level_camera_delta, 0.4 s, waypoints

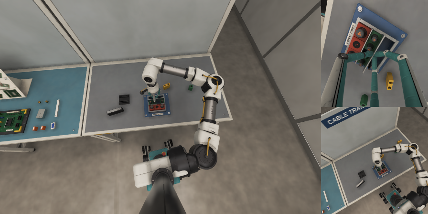R -44 852 404, 5 100 -3, -8 3 100, 1, tips 0 -10 200, 5 3 199, -5 3 199. Base. Camera 944, 0 93 36, 100 0 0

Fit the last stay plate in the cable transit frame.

R504501500501499504499t500508497i496493498m504494498 B500500500
